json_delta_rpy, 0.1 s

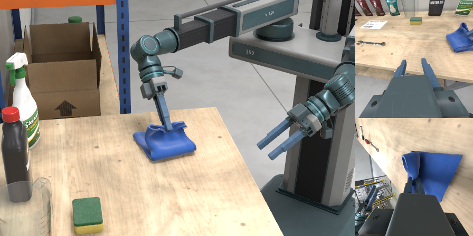R 731 -159 959, 37 60 -71, -37 -61 -70, 8. L 736 147 1002, 73 -44 -53, -52 -85 0, 42. Camera 1898 641 1786, -73 -48 -49, -56 83 2

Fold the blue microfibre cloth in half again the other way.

{"right": {"position": {"x": -1.3, "y": -3.2, "z": 0.1}, "grip": 0.06}}
